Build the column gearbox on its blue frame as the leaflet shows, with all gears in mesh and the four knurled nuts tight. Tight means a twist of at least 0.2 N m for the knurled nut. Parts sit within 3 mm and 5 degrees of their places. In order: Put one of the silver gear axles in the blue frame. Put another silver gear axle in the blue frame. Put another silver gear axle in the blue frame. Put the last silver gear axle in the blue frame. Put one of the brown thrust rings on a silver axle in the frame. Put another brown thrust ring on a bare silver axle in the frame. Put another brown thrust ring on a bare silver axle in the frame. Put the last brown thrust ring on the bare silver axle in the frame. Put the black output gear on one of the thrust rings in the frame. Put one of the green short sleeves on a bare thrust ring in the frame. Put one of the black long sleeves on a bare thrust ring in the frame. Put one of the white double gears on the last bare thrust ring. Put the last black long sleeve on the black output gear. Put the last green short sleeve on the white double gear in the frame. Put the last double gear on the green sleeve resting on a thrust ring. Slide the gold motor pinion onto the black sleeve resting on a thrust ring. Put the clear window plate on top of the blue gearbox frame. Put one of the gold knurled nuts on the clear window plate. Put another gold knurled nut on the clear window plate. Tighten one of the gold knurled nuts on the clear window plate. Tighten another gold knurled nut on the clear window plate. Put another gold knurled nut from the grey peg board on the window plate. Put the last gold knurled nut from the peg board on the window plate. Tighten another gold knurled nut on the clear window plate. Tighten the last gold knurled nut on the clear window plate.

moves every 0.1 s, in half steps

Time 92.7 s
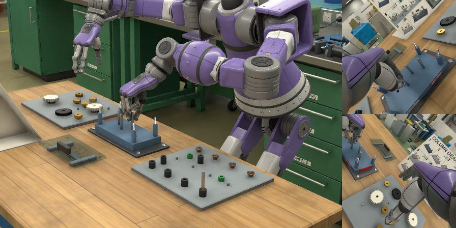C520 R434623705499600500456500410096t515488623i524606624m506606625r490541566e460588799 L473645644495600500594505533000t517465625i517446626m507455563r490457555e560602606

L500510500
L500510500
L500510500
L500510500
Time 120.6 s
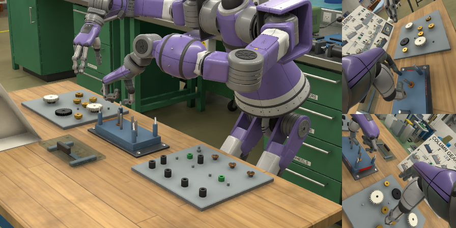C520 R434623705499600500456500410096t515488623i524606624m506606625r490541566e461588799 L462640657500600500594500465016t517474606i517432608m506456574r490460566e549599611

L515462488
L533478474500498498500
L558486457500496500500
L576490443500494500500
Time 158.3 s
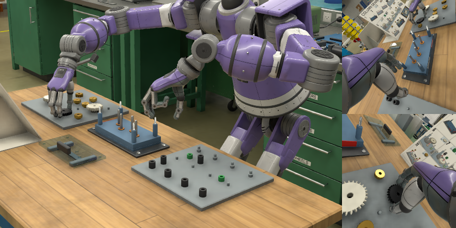C520 R413657693500600498465498406057t515511624i523583626m506582625r490541566e453600783 L500633618498600500599502488050t515482624i524417626m506419625r490460566e594596602

Rt500505500i500495500m500495500 L582528445502464500500t500492500i500512500m500512500e601490519
Ri500495500m500495500 L573544448500466500500t500499500i500511500m500505500e589492522
Rt500499500i500495500m500499500 L554562462500472500500t500498500i500505500m500505500
Rt500499500i500495500 L534568476500478500500t500501500i500501500m500501500
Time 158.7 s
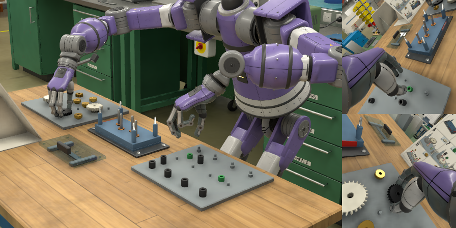C520 R414657693500600499465499406052t514512624i524578626m506579626r490541566e453600783 L514644608498600500599502511035t515478624i524428626m506428625r490460566e612595606

Rt501503500i500499500m500498499 L517554488500486500500t500494499i500502499m500504499r500500499
Rt501510500i500498500m500495499r500500498 L506538497t500500499i500501500m500501500r500500501
Rt501516498i500495499m500493498r500500497 L500518500500498500500t500495499i500504499m500503499r500500499
Rt501517498i499494499 Lt500501500i500501500m500500501r500500501
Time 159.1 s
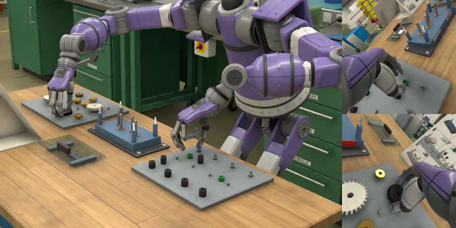C520 R414657693500600499465499406050t515513624i524578626m506578625r490541564e453600783 L515651607498600500599502516030t515475623i524431625m506431625r490460565e614596607

Ri499493499m500492499r500500497 L500500500t500497500m500501500
Rt501516498i499492499r500500497 Lt500493499i499503500m500504499r500500498
Lt500502501i500499501m500499500r500500501
R500494500m500492498r500500497 Lm500499500r500500501
R500480500 Lr500500501
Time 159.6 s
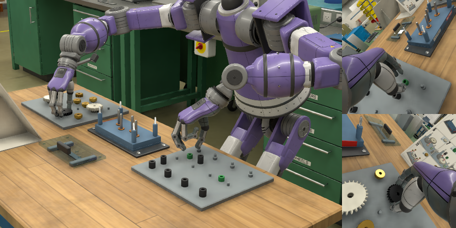C520 R414657693500600499465499406049t515513624i524577625m506577626r490541560e453600783 L515651607498600500599502516029t515474624i524431626m506431625r490460566e615596607

R500456496
R505436493500502500500r500501497
R518422482500506500500
R531420468500508500500
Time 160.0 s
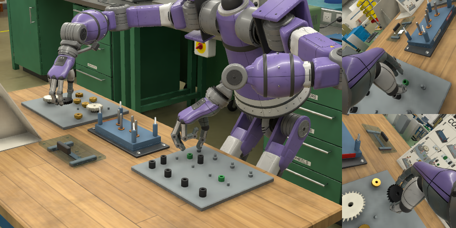C520 R415645691500600499463499407049t515513624i524577625m506577625r490542557e452597783 L515651607498600500599502516032t515476625i524430626m506430625r490460566e615596607

R545430453500510500500e489478477
R560448441500512500500r500502499e486480463
R569468432500516500500e485490451
R572482426500520500500e483496435
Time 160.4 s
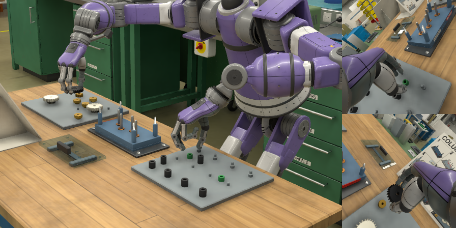C520 R427633679499600499454498411049t515513624i524577625m506577625r490543556e449593775 L515651607498600500599502516032t515476625i524430626m506430625r490460566e614596607

R574492423500520500500e484500425
R576496423500522500500e487502415
R578498423500524500500e491502402
R576500423500524500500e497502400
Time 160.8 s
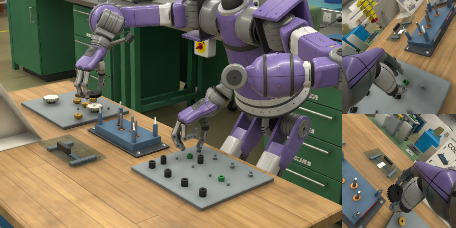C520 R443632663499600499440499420049t515513624i524577625m506577625r490544555e447593757 L515651607498600500599502516032t515476625i524430626m506430625r490460566e614596607

R576500423500522500500e505498395
R574500425500520500500
R574502425500518500500
R574508425500516500500
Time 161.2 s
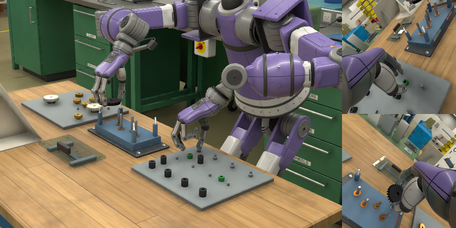C520 R459632646499600499428499430049t515513624i524577625m506577625r490544555e449594734 L515651607498600500599502516032t515476625i524430626m506430625r490460566e614596607

R563512437500512500500
R551516450500510500500
R531518470e520504460
R515516486498504500500e508502483
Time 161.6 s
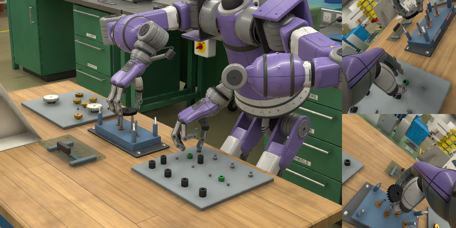C520 R470636635499600500423499436049t515513624i524577625m506577625r490544555e455595719 L515651607498600500599502516032t515476625i524430626m506430625r490460566e614596607

R506508495
hold
R500500500
hold
hold
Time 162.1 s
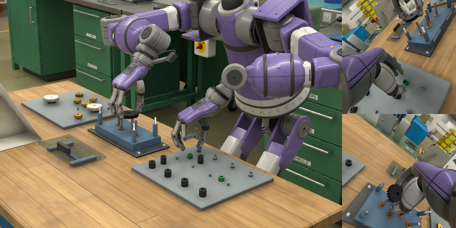C520 R471637634499600499423498437049t515513624i524577625m506577625r490544555e455596718 L515651607498600500599502516032t515476625i524430626m506430625r490460566e614596607

hold
R504500502
R508502501
R514506502502500500500
R518508502
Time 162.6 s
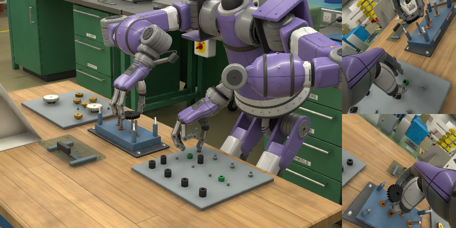C520 R473638635499600499423499437049t515513624i524577625m506577625r490544555e456596718 L515651607498600500599502516032t515476625i524430626m506430625r490460566e615596607

R518510502
R514512502502500498500
R508516501
R502520500500500500500
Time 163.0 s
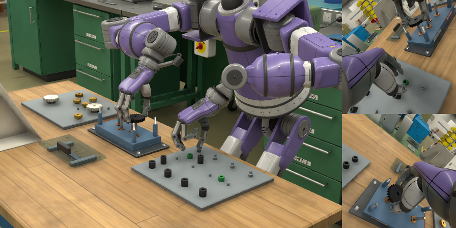C520 R476641635500600500423500437049t515513624i524577625m506577625r490544555e457598716 L515651607498600500599502516032t515476625i524430626m506430625r490460566e615596607

R500524500
R500526502
R500526500
R500526500
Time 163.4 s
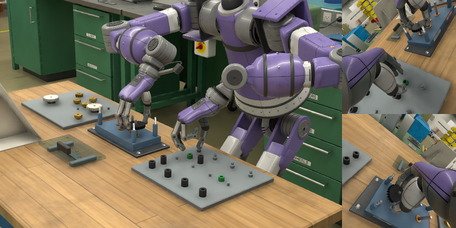C520 R476646635500600500423500437049t515513624i524577625m506577625r490544555e457601717 L515651607498600500599502516032t515476625i524430626m506430625r490460566e614596607

R500524500
R500522500
R500518500
R500512500
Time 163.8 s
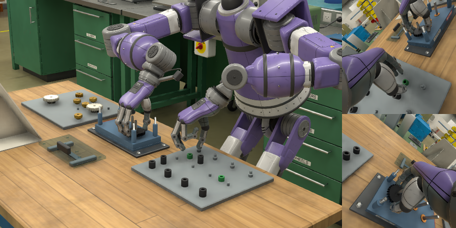C520 R476651635500600500423500437049t515513624i524577625m506577625r490544555e457604717 L515651607498600500599502516032t515476625i524430626m506430625r490460566e614596607

R500504500e500496500
Re498492500
hold
hold
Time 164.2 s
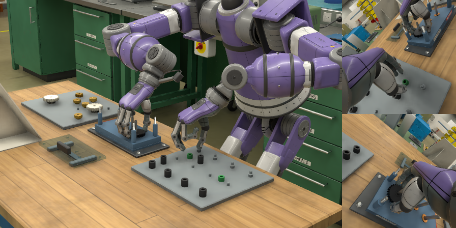C520 R476652635500600500423500436049t515513624i524577625m506577625r490544555e457603717 L515651607498600500599502516032t515476625i524430626m506430625r490460566e614596607

Rt500512499i500495499m500495499
Rt500504500i500498500m500498500
R500498500t500499500i500501500m500501500
Rt500499500i500501500m500501500
Rt500498500i500502500m500502500
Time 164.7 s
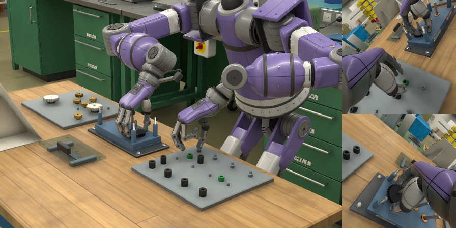C520 R476652635500600500423500437052t515512624i524578626m506578626r490544555e457603717 L515651607498600500599502516032t515476625i524430626m506430625r490460566e614596607

Rt500498500i500503500m500502500
Rt500495500i500507500m500507500r500499502
Rt500494500i500508500m500508500r500498505
Rt500496500r500497506
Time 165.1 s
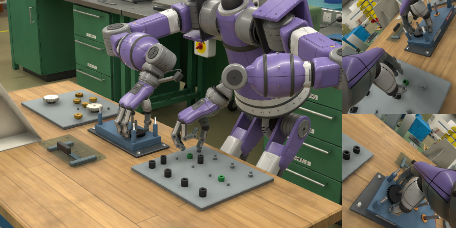C520 R476652635500600500423500437062t515507624i524585626m506584626r490543557e457603717 L515651607498600500599502516032t515476625i524430626m506430625r490460566e615596607

Rr500498507
R500490500r500499505 L500504500
R500478500r500500504 L500510500
R500456500 L500518500500500502500
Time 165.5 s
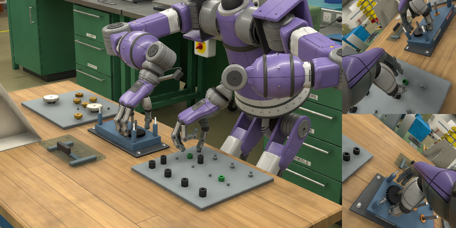C520 R476649635500600500423500437067t515505624i524587625m506587626r490540565e457602717 L515652607498600500599502516032t515476625i524430626m506430625r490460566e614596607

R500436500 L500528500t500497500i500503500
R500434502 L500526500t500494500i500507500m500504501
R498450504 L500520500t500494500
R486466522500498500500e486476522 L500510500t500494500i500507499m500505500
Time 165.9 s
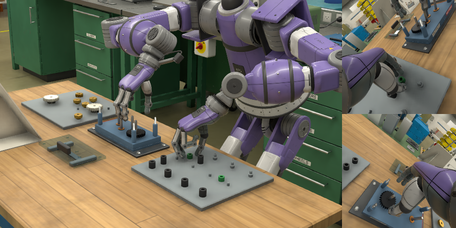C520 R476637636500600500423500436067t515505624i524587625m506587626r490541566e456597717 L515657607497600500599503516023t515472625i524435626m506433626r490460566e614598607

R473476545 Lt500495500i500507500m500506500
R459486569500496500500 Lt500495500i500506500m500506500
R449492584500494500500 Lt500495500i500505500m500506500
R444496593500490500500e466498616 Lt500495500i500507500m500506500
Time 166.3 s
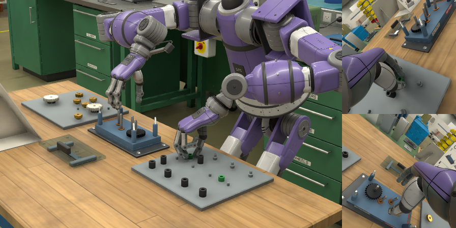C520 R469634647500600499424499435067t515505624i524587625m506587626r490541566e450595731 L515657607497600500599503516012t515467625i524442626m506439626r490460566e614598607

R442498597502488500500e475494621 Lt500499499i500507499m500504499
R442500597502488500500e486494626 Lt500497499i500502499m500502499
R442500595500488500500e498496629 Lt500492497i499502498m500503498r500500499
R444502595500488498500e510496628 Lt501489497m500503498r500500497
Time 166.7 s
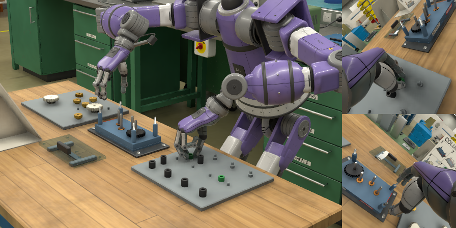C520 R455633670499600499431499428067t515505624i524587625m506587626r490541566e447594759 L515657607497600500599503516009t515467625i524445625m506441626r490460566e614598607

R446504592500486498500e521494622 Lt501491497
R444514593500488500500e530494624 Lt501492498r500500497
R444526593500490500500 Li499503499r500500497
R454544577500490500500 L500500500i499504499m500505498
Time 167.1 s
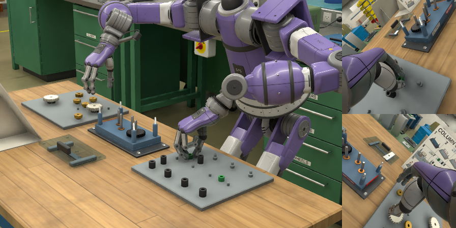C520 R444636690500600499438499422067t515505624i524587625m506587626r490541566e453593785 L515657607497600500599503516008t515465624i524444625m506441626r490460562e614598607

R466556556500492500500 Lr500500497
R480556534 Lr500499498
R490544515500498500500 Lt501492498r500499498
R496526504 Lr500499498
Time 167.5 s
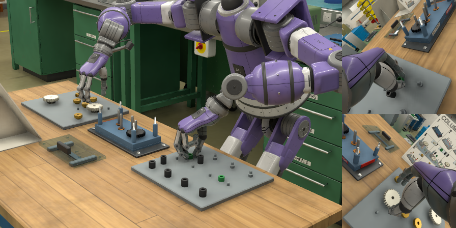C520 R439646698500600499441499419067t515505624i524587625m506587626r490541566e458595794 L515657607497600500599503516008t515465624i524445626m507441626r490459559e614598607

Lr500499498
hold
Lt501491498r500499499
Lm499506498
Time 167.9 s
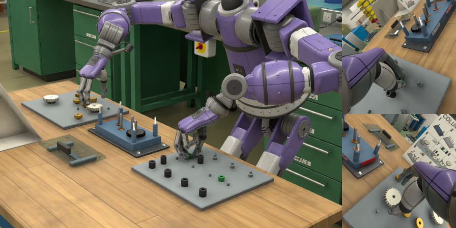C520 R439648698499600499441499419067t515505624i524587625m506587626r490541566e458595794 L515657607497600500599503516008t515465625i524445626m507441626r490458557e614598607

L500494500
L500484500i499504498
L500468500r500499499
L500456500
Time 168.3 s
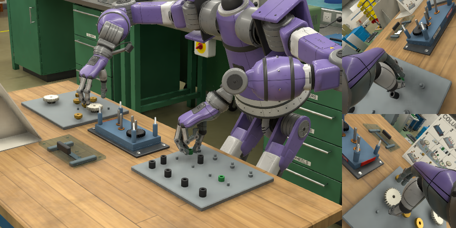C520 R439648698499600499441499419067t515505624i524587625m506587626r490541566e458595794 L515652607497600500599503516008t515465625i524445625m506441626r490457556e615597607

L494440505500498500500
L485426512
L469428526500498500500
L452436539500496500500e441494480
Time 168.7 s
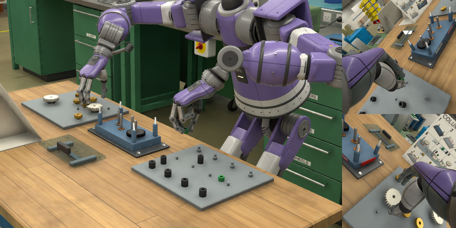C520 R439648698499600499441499419067t515505624i524587625m506587626r490541566e458595794 L512639610497600499598503517008t515465625i524445625m506441626r490456556e612595606

L435450553500494498500
L424466563500492498500
L419482567500492500500
L419492567500492500500
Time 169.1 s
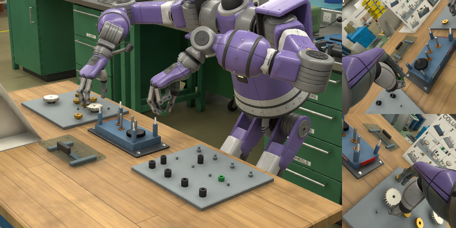C520 R438648698499600499441499419067t515505624i524587625m506587626r490541566e458595794 L496631623497600499597503523007t515465625i524445625m506441626r490456556e591597601

L419498567500490500500
L417500567498490502500e383504513
L415502570498492502500
L419506567500494500500
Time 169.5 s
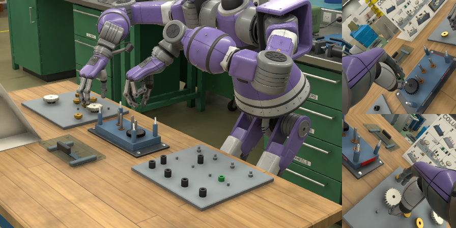C520 R439648698499600499441499419067t515505624i524587625m506587626r490541566e458595794 L479631637497600499596503529007t515465625i524445625m506441626r490456556e565598604

L430512560500494500500
L441516551500494500500
L461518532
L478518519500498502500
